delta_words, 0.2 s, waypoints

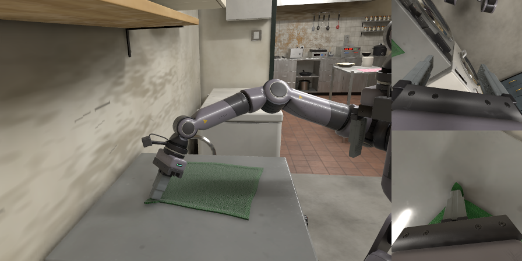R -129 414 709, -43 86 -28, -54 0 84, 0. L 328 214 463, 0 100 0, 58 0 -82, 94. Camera 434, -1 31 95, 100 4 0

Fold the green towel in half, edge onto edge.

R down 4 away 1 tipaway 0 open 2 L left 1
